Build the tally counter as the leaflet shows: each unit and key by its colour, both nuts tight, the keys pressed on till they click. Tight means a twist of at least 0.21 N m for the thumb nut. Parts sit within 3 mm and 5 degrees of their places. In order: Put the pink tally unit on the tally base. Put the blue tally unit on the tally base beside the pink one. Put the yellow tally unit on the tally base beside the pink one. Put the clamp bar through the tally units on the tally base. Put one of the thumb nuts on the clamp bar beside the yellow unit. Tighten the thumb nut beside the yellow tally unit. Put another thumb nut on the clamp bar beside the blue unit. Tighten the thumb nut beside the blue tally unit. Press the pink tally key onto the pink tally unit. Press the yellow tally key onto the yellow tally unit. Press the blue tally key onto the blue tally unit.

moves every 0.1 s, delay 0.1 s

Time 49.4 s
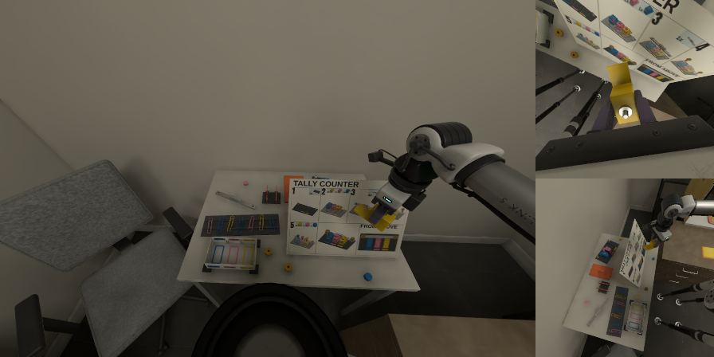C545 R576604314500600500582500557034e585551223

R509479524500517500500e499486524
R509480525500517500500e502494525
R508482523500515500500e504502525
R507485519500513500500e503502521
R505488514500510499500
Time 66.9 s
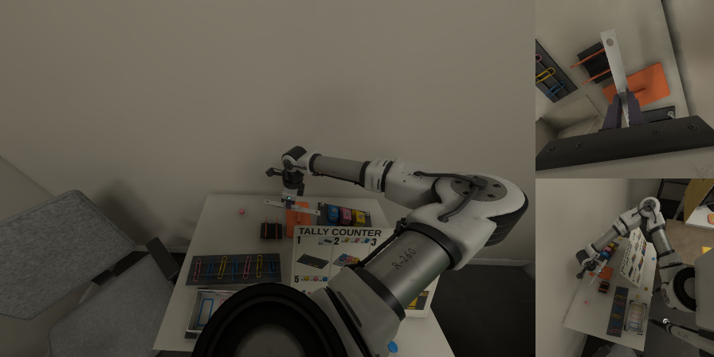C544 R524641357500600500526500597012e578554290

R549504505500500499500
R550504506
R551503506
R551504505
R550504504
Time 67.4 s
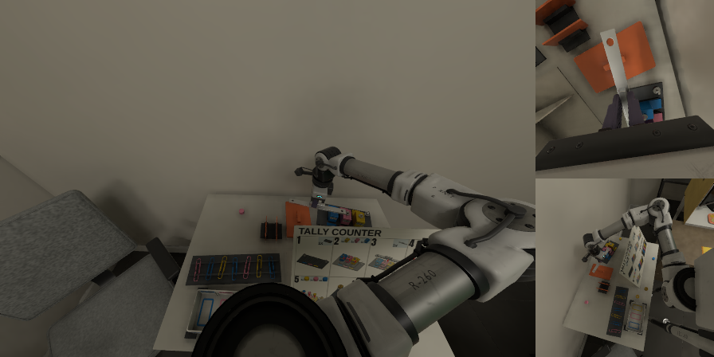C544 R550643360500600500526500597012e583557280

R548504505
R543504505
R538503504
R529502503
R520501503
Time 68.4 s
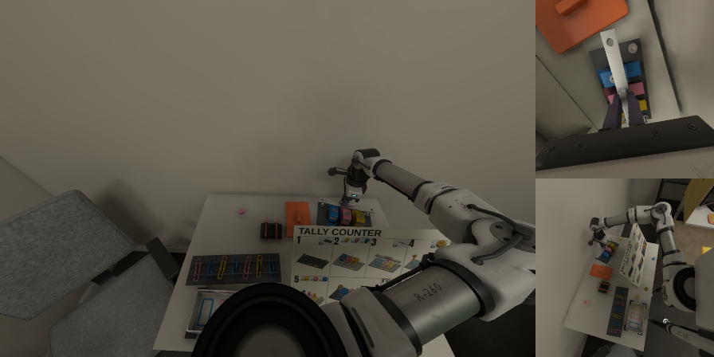C544 R579646363500600500526500597012e586562276

hold
R503501503
R506502507
R509504512
R511505515
R510510514
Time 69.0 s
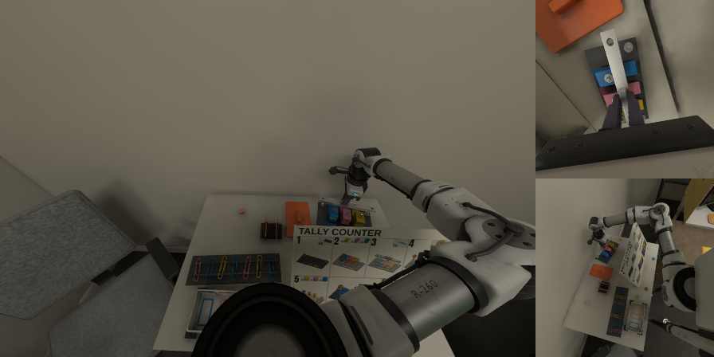C544 R581647366500600500526500597012e585564278

R508515511
R505517506
R502517502500500500500
R501514500
R501509500
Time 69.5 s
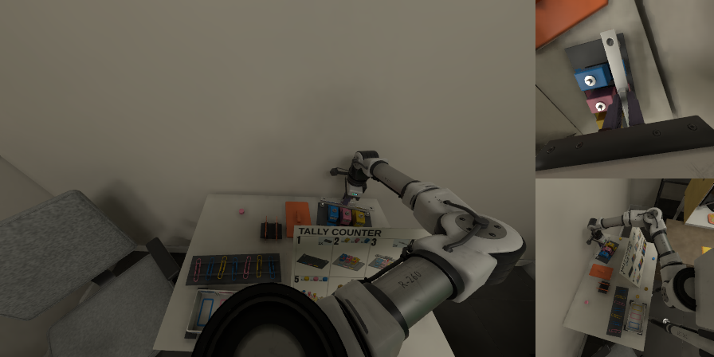C544 R584654370500600500526500597012e584569283

R500505500
hold
hold
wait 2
R500501500
R500502501
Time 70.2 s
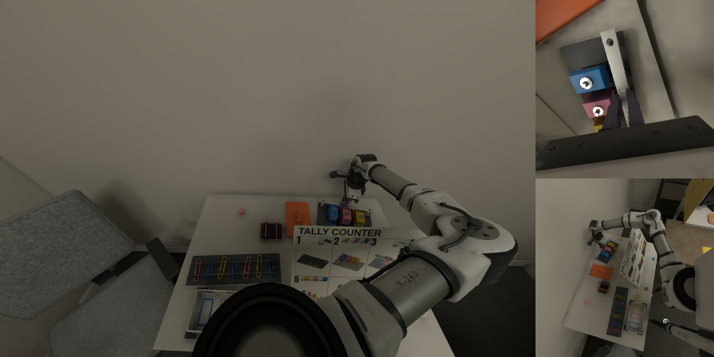C544 R585657370500600500526500597012e584571284

R500502501
R500502500
hold
R500502500
R500502500
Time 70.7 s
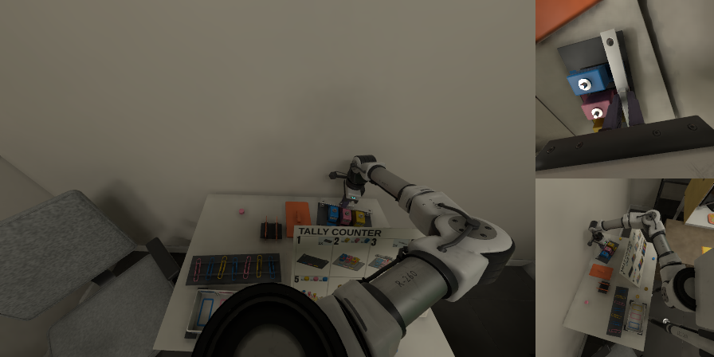C544 R585658370500600500526500597012e583572284

R500503500
R500503500
R500503500
R500504500
R500504499
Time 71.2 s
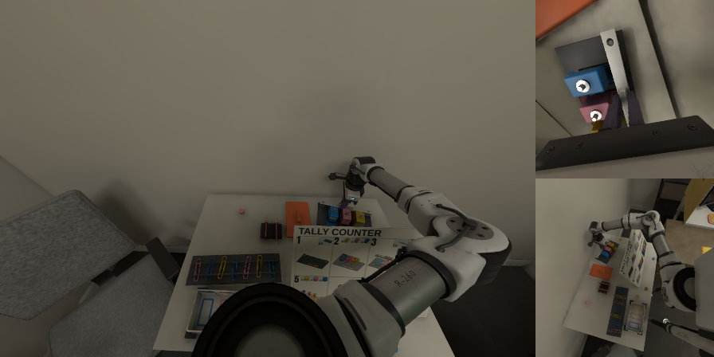C544 R585660370500600500526500597012e583573284

R500504499
R500503500
R500502500
R500503500
R500503500
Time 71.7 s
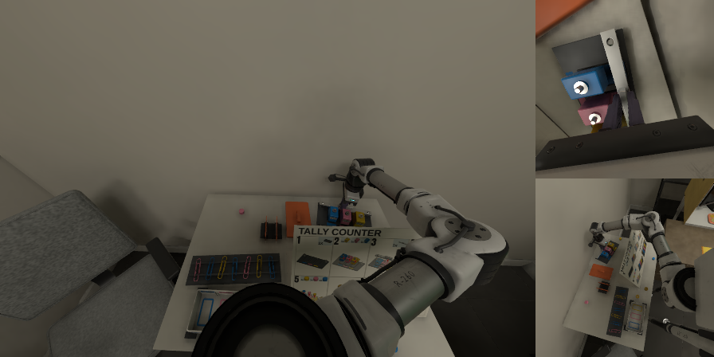C544 R585662370499600500526500597012e583574284

R500502500
R500501500
R500502500
R500502500
R500502500
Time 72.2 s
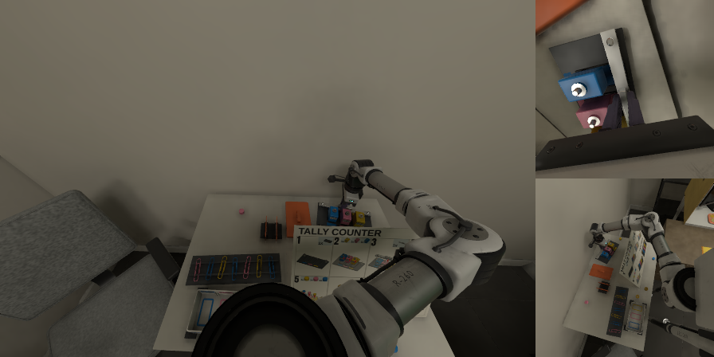C544 R585663370500600500526500597012e583574285

hold
R500500500
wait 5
R500500500500500500514
R500500500500500500508
hold
hold
hold
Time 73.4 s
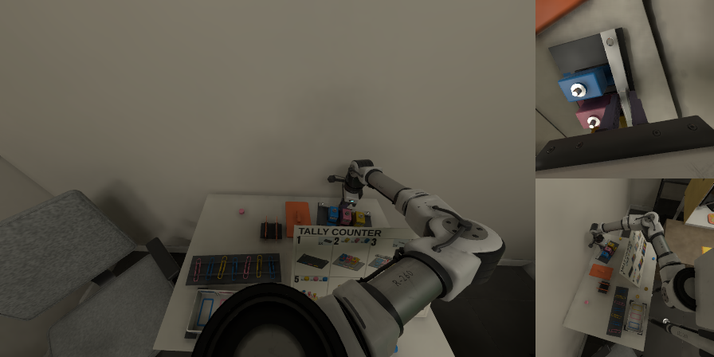C544 R585663370500600500526500597020e583574285

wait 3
R500491499
R500481499
R500468499
R496461499500499500525
R487459496
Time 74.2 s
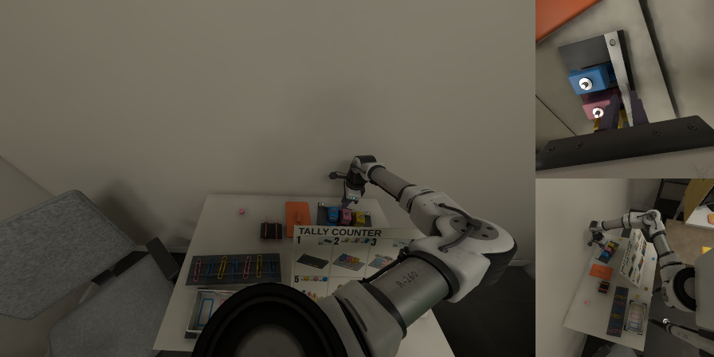C544 R585656370500600500526500597020e584570283

R476463492500497501500
R466471488499496501500
R460477486499495500500
R458481485500495500500
R457482485500495500500
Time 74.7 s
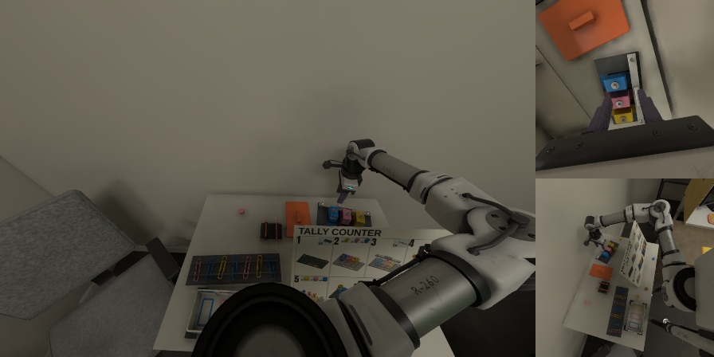C544 R571639365500600500520500598045e584558279

R457483484500495501500
R456483484499494501500
R456485483499492501500
R455488483500490500500
R455491482500488500500
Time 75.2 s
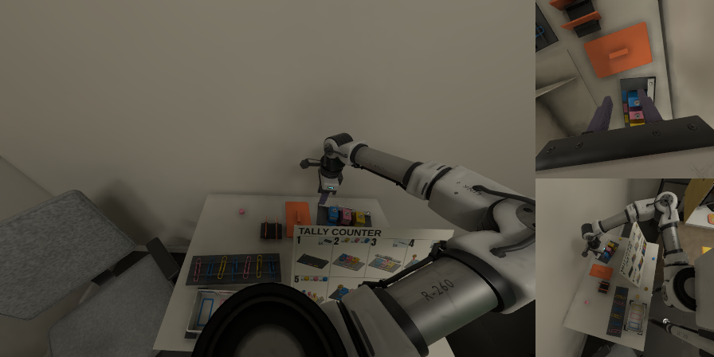C544 R549630357500600500510500600045e583550276

R455492481500486500500
R455492481499485501500e500508507
R455492481499486501500e501512509
R455493481500486501500
R454492480500485500500
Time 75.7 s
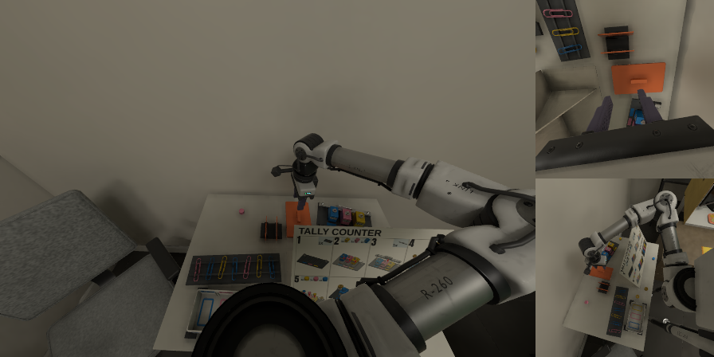C544 R525625348500600500486500599045e582550279

R455492480500485500500
R456492481500486500500
R461493484500487501500
R466494486499489501500
R474496489499492500500
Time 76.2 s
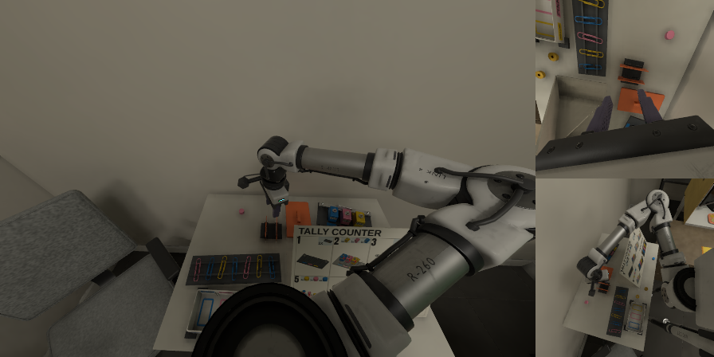C544 R503621338500600500461500592045e577547288

R481498492500494500500
R490499496
hold
hold
hold
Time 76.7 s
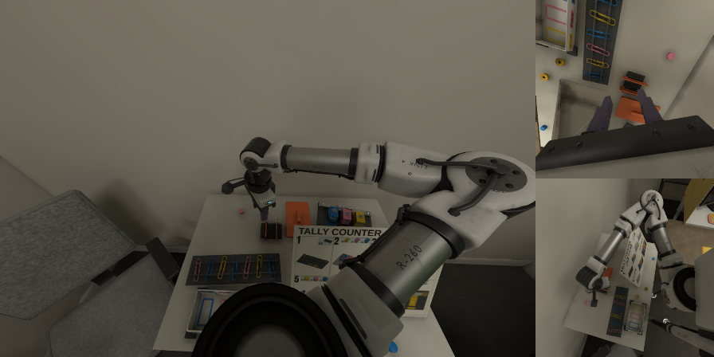C544 R494620334500600500453500588045e573546293

B497500500
B487500500
B473500500
B459500500
B448500500
B441500500
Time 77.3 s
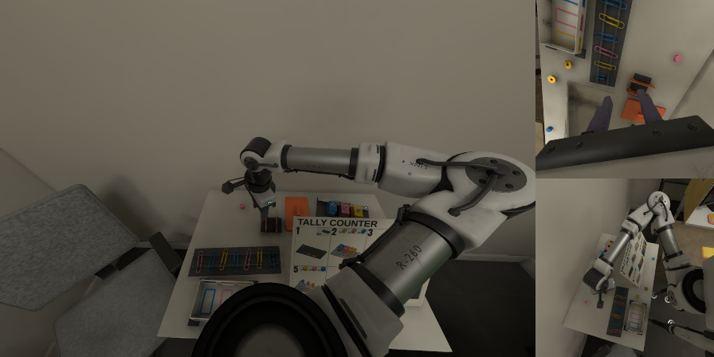C545 R491626332500600500453500588045e570551290

B437500500
B436500500
B439500500
B446500500
B457500500
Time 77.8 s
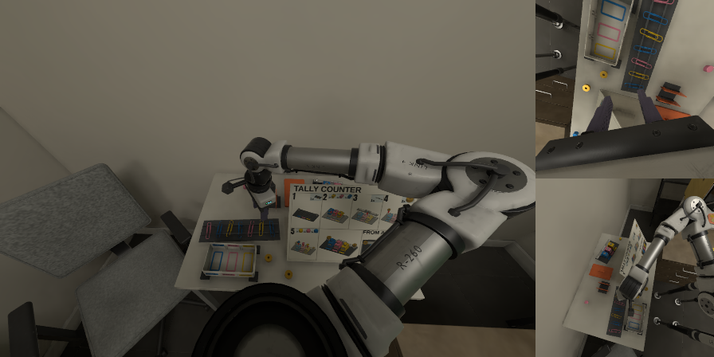C545 R494624329500600500453500588045e573550288

B469500500
B483500500
hold
hold
hold
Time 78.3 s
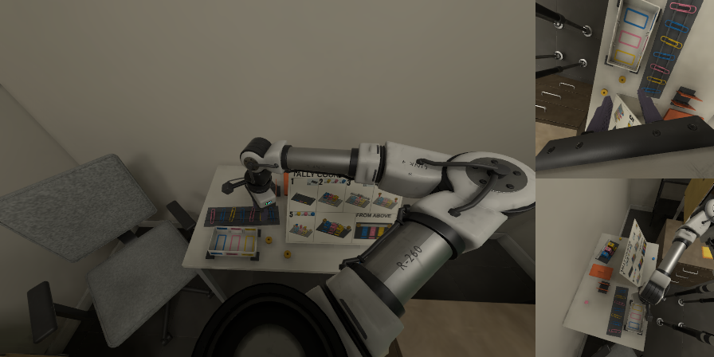C545 R495621334500600500452500588045e574547294

hold
hold
hold
hold
hold
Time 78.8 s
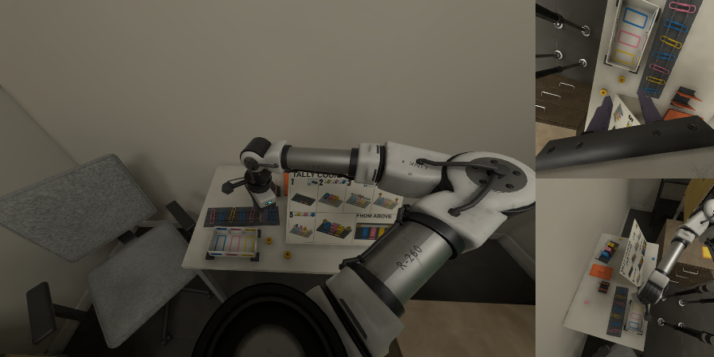C545 R493624332500600500453500588045e572550290

hold
R501507500500501500500
R503516499500502500500
R505526498500503500500
R506533498500505500500
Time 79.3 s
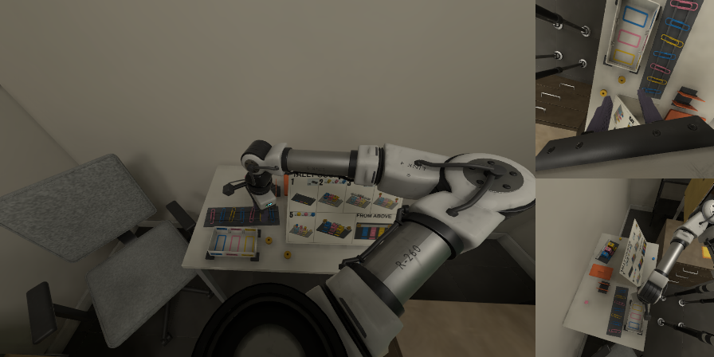C545 R493627332500600500454500589045e572551291

R507538499500505500500
R508540499500505500500
R509541499500505500500
R508540499500506500500
R507536499501505500500
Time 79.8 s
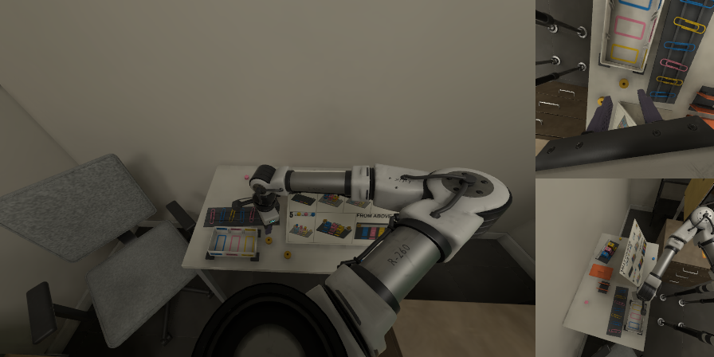C545 R497646331500600500462500592045e574560292

R506530500501504500500
R505523500500503500500
R503516500500503500500
R502509499
hold
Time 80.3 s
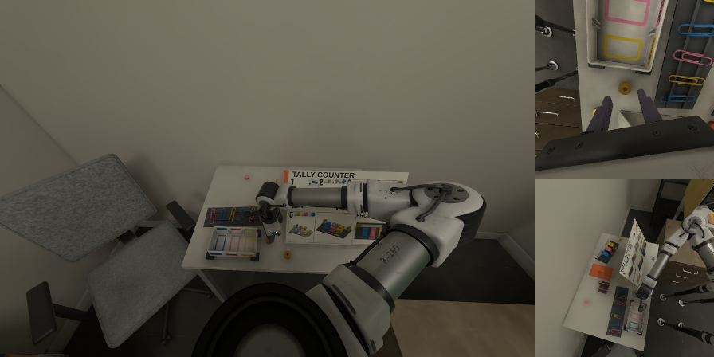C545 R500661331499600500468500595045e575568294

R500500500
hold
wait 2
R500503500
R500506500500501500500
R500511501500502500500
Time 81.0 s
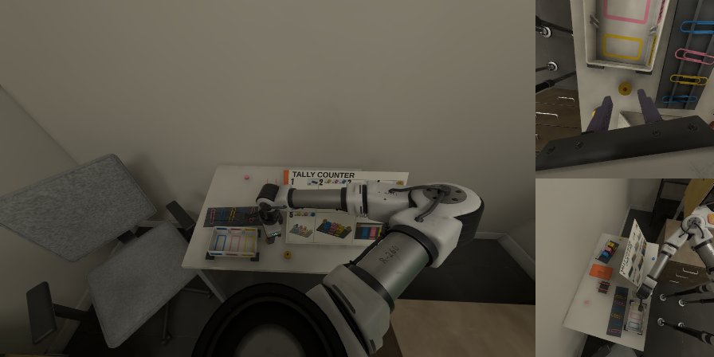C545 R500662331500600500469500595045e575568294

R501514501500502499500
R501516500500502499500
R501516500500503500500
R501515500
R501513500500502500500
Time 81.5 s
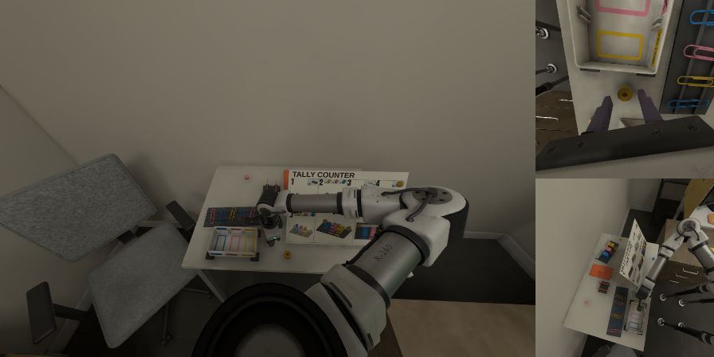C545 R500669331500600500473500596045e574573295

R501510501
R500507501500501500500
R500503500500501500500
hold
hold
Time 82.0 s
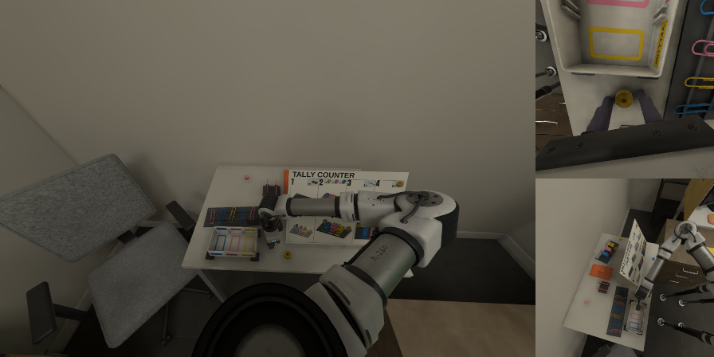C545 R501674331500600500475500597045e574576296

hold
R500500500500500500460
R500500500500500500460
R500500500500500500460
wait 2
R500500500500500500466
hold
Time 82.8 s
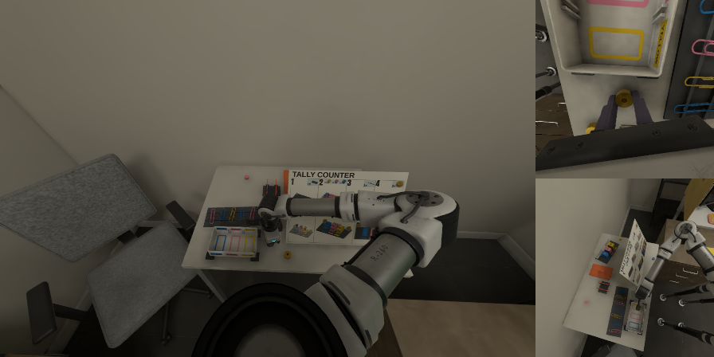C545 R501674331500600500475500597027e574576296

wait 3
R500492500
R500483500
R500471500
R500463500
R499458502500499500500
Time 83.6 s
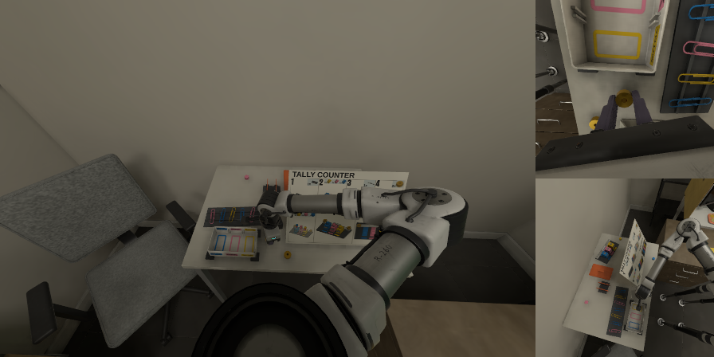C545 R501667331500600500475500597027e575572295

R497456504499497500500e499477494
R494456508499494500500
R492457511500492500500
R491458514500491500500
R491459515500490500500
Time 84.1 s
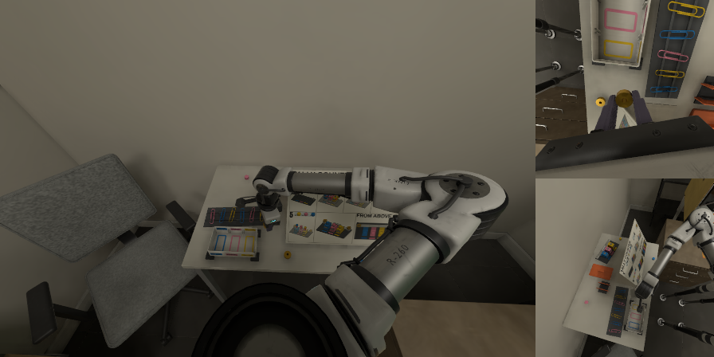C545 R498645334500600500468500595027e574559292

R492463514500491500500
R492469512500492500500
R494476509500494500500
R496483507500496500500
R498491504500498500500
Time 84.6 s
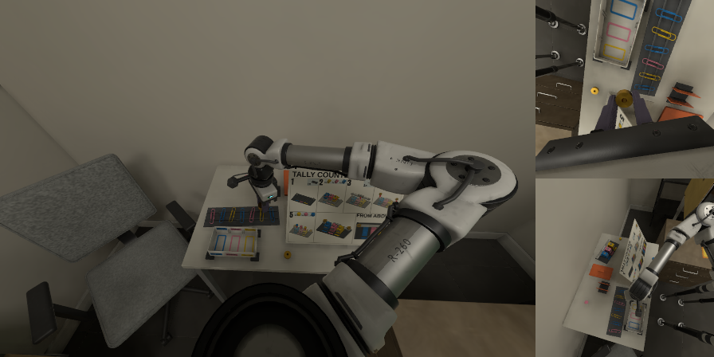C545 R494626341500600500454500589027e570551294

hold
hold
hold
B503500500
B512500500
B525500500
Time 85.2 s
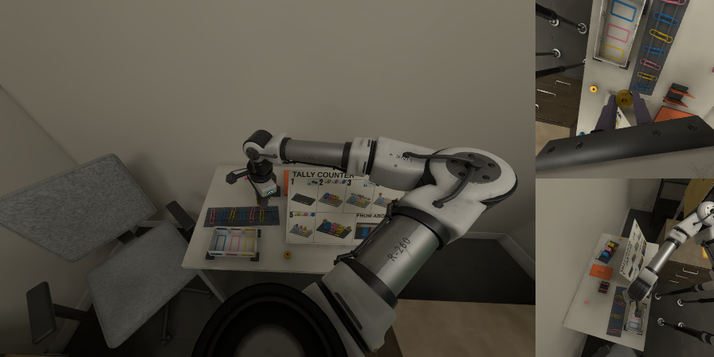C545 R494625341500600500453500588027e570551295

B539500500
B550500500
B559500500
B564500500
B566500500
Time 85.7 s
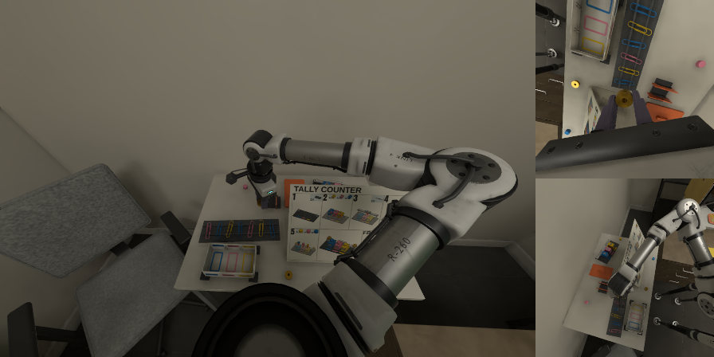C545 R497621347500600500453500588027e572547300

B564500500
B560500500
B553500500
B544500500
B532500500
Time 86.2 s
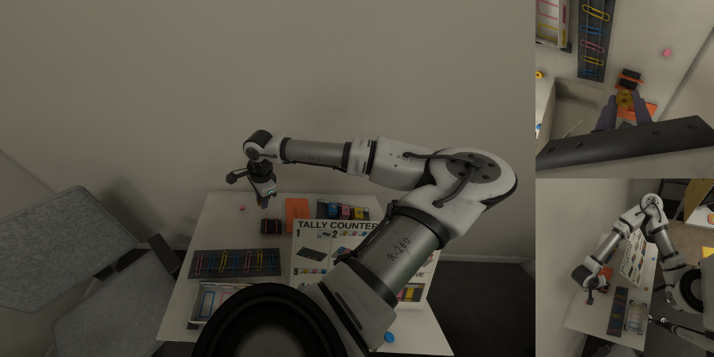C545 R497620347500600500453500588027e573546300

B519500500
hold
hold
hold
hold
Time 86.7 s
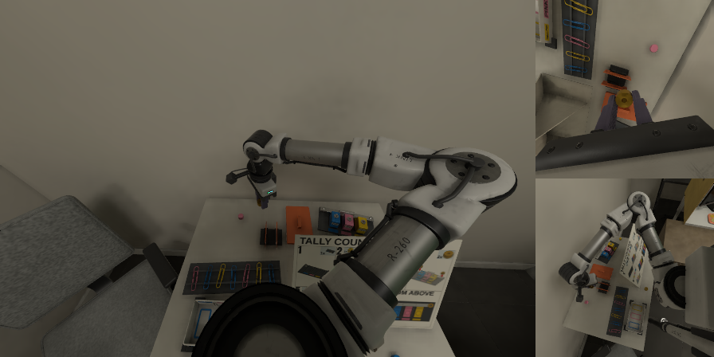C545 R494629341500600500453500588027e570555294

hold
hold
hold
hold
R502501502
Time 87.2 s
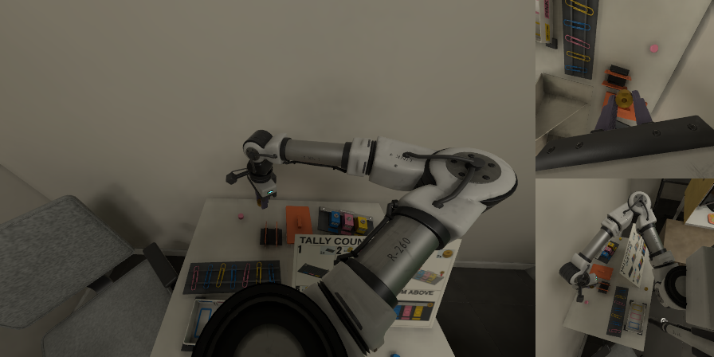C545 R495625344500600500452500588027e571551298

R510504509e501500498
R522508519e504499494
R537513529e505500492
R553519535e507498488
R570524537e509500485
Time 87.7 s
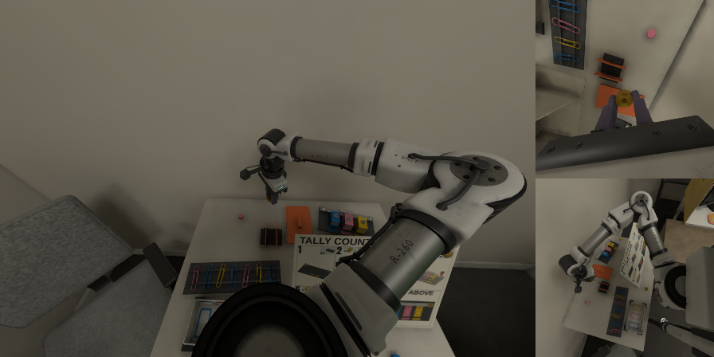C545 R507629353500600500452501588027e573551296

R586527535e511502483
R598529528501499500500e513506481
R607530518e513507481
R610528507e512508481
R607524497500499500500e511509482
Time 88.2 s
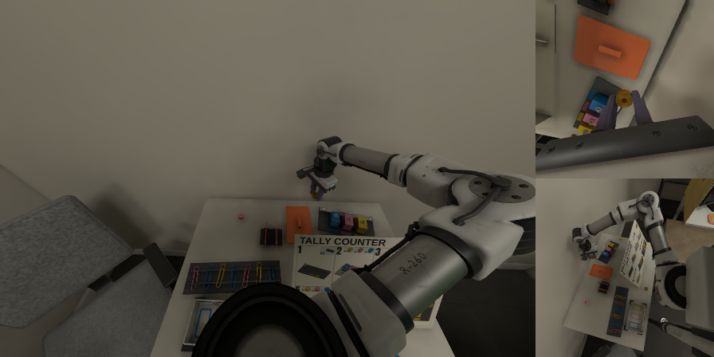C545 R554644367500600500451500587027e579553287

R599520489e510511483
R587516483501499499500e509509485
R571512481501499499500e508509486
R554507483500498499500e505506491
R536505487e503505495
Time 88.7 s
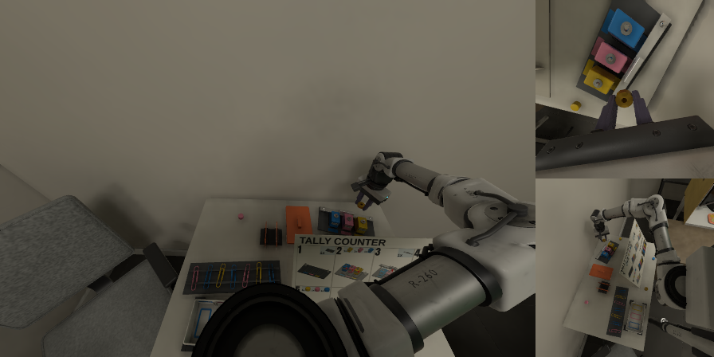C545 R599652361500600500450500586027e584559279

R518502494e501502497
R506501498
hold
hold
R503502499
R506505499
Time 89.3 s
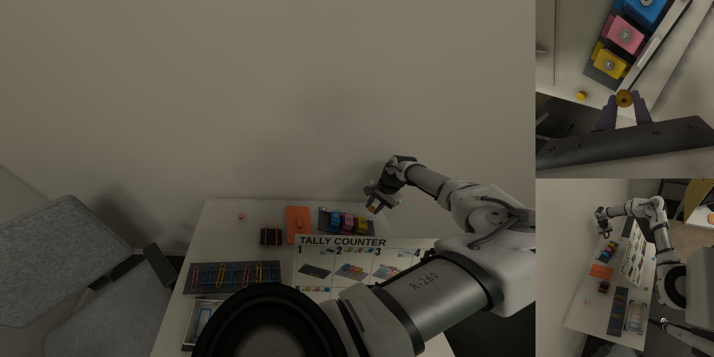C545 R606653358500600500449500586027e585560278

R509510498
R510513499501500500500
R508516499
R505515499
R501512499500500500500
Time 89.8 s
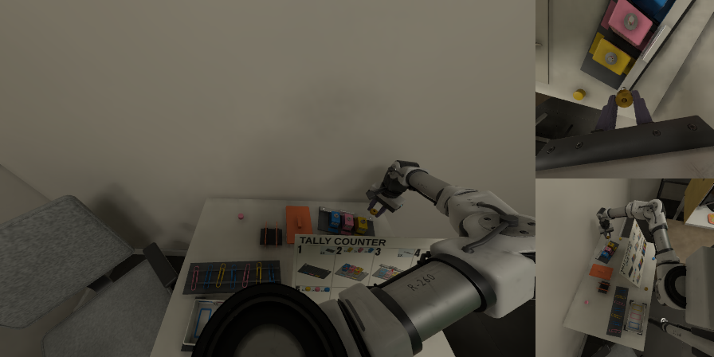C545 R610659358500600500449500586027e585565278

R500509500
R500505500
hold
hold
hold
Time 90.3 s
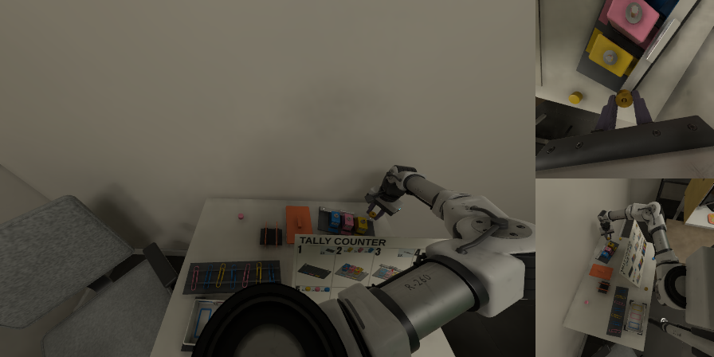C545 R611663358500600500449500586027e586567279

R500500500
R500501500
R500502500
R500503501
R500503501
R500503500
hold
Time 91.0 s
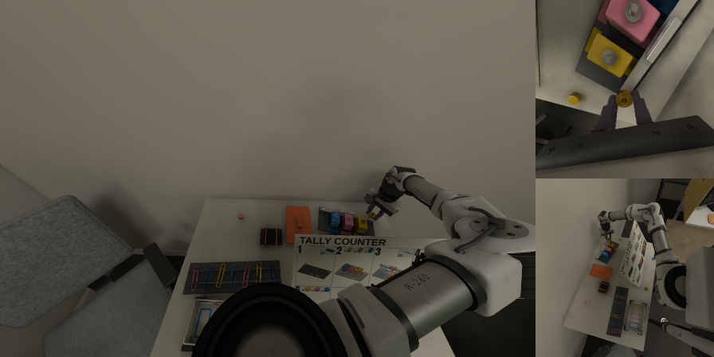C545 R611664358500600500449500586027e586568279

R500501500
R500501500
R500502500
R500502500
R500503500
R500500500
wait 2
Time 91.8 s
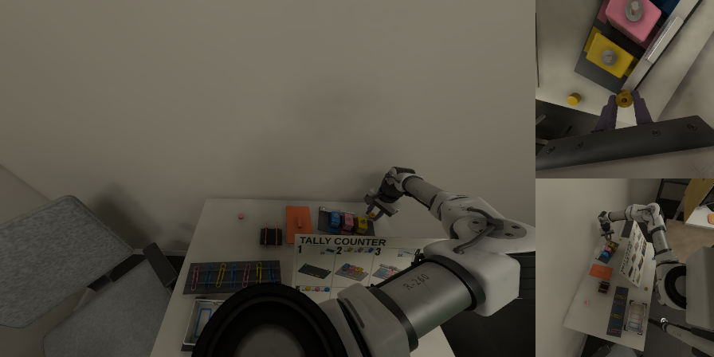C545 R611665358500600500449500586027e586568279

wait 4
R500501499500514500500
R500501499500533500500
R500502499500546501500
R500503499500549501500
R500503499500549500500
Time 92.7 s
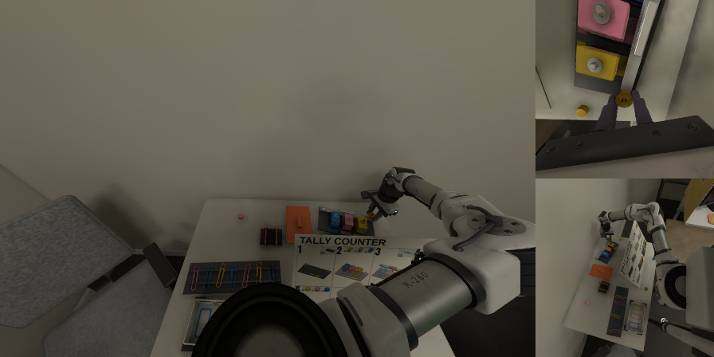C545 R611665358500600501486499599027e585567280

R500502499499549500500
R500502499499550500500
R500503499500550500500
R500502499500549500500
R499502499500549501500
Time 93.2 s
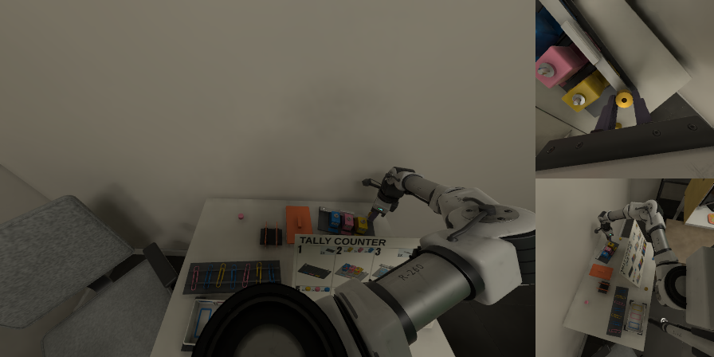C545 R611665357500600500568500573027e584563282

R499503500500549501500
R499502499500549500500
R499502500500549500500
R499499500500539500500
R500499500500520500500
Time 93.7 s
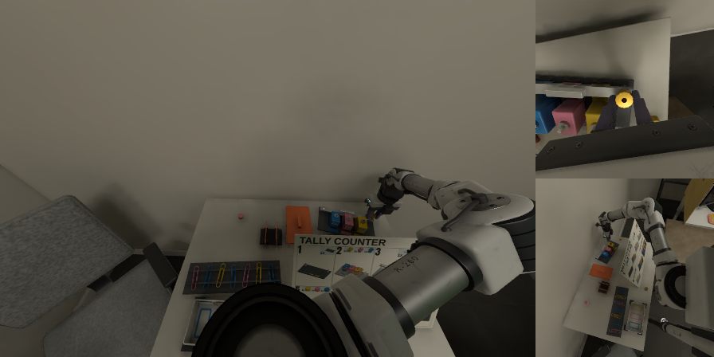C545 R611665357500600501600500494027e582560285

R500499500500506500500
hold
hold
hold
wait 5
R501502501
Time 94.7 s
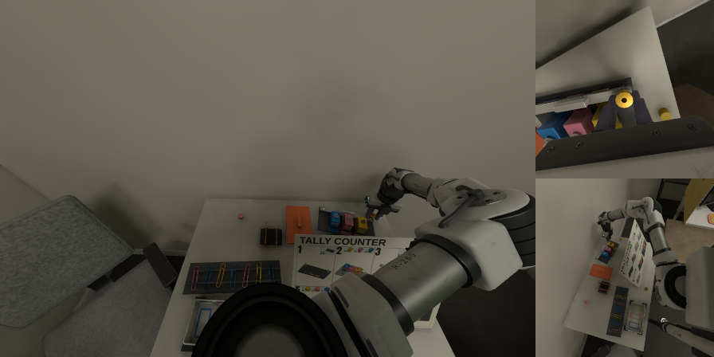C545 R611665357500600501597500477027e581559285

R501503501
R501503500
R501502500500509500500
R500503500500527500500
R500503501500542500500
